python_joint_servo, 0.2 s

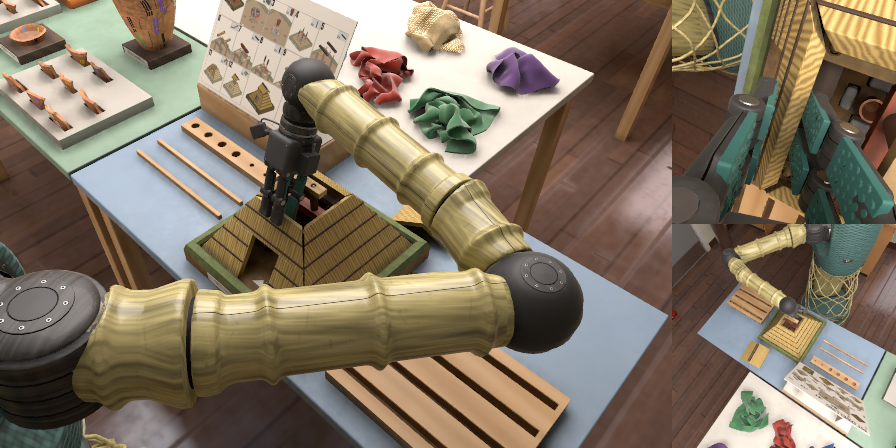R joints 82 72 100 124 -69 -96 -6, 518 -310 156, -31 18 -93, 80 -47 -36, 21. Torso joints 628. Base. Camera -172 -583 877, 68 16 -72, 24 -97 0
arm.servo_j([1.435, 1.254, 1.749, 2.161, -1.209, -1.683, -0.107])
arm.gripper.move(0.021)
torso.move(0.628)
base.move(0.000, 0.000, 0.000)

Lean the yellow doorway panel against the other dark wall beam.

arm.servo_j([1.449, 1.252, 1.751, 2.157, -1.212, -1.693, -0.105])
